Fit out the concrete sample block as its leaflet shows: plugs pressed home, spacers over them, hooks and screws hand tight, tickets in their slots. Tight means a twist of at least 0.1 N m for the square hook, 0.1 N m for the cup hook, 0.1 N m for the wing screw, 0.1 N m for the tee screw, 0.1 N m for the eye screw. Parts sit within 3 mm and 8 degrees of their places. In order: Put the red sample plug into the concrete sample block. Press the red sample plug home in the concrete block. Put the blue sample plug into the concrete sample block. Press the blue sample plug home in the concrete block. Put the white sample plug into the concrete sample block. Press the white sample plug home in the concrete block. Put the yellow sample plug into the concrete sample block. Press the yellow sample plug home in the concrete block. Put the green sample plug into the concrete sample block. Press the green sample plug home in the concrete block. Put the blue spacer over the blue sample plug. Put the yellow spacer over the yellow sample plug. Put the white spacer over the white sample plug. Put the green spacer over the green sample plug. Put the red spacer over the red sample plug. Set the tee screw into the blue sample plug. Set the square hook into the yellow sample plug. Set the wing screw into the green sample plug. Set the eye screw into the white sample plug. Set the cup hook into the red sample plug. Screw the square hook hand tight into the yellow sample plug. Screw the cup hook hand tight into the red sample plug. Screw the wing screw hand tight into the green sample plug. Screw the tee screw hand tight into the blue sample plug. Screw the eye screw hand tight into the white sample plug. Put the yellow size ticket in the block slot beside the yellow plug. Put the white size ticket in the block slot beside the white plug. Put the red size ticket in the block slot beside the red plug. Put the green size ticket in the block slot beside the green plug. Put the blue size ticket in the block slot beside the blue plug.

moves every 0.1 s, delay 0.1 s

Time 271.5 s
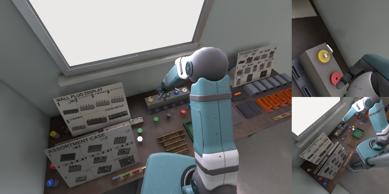C555 R526686378534593487444531577014t515526624i515567625m506543574e534556314

R479501477492472491500
R480501478491472492500
R481501478491472492500
R481501479492472493500
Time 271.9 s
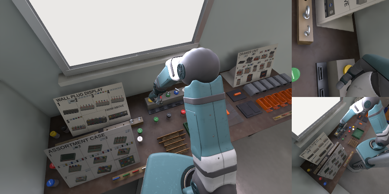C555 R518687368550586495423547543014t515526624i515567625m506543574e528555312

R481500480492472494500
R481501481492471494500
R481502483491471494500
R482501485491472495500
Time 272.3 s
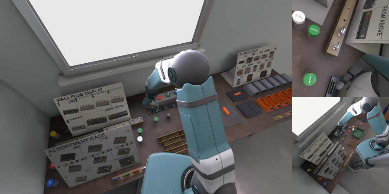C555 R510687361558581509418558501014t515526624i515567625m506543574e521556311

R483501487491472496500
R484501488491471496500
R484501488490471497500
R484501490490472497500
